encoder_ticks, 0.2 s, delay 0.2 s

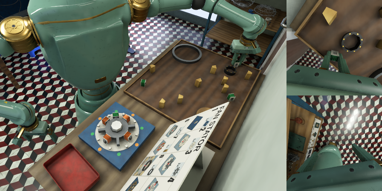R joints 75 83 -122 133 -158 63 -99, 247 -350 664, 0 0 -100, -50 -87 0, 110. L joints 81 88 -75 71 122 -100 -18, 408 661 852, 0 0 -100, -54 -84 0, 23. Torso joints 226. Base. Camera 863 -155 1491, -57 33 -75, 48 88 1
2906,2989,662,3561,252,2767,927,110,2967,3044,1198,2857,3440,910,1839,23,226,0,0,2048

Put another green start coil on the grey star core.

2906,2990,662,3561,252,2767,927,110,2989,3050,1221,2867,3455,852,1870,13,226,0,0,2048
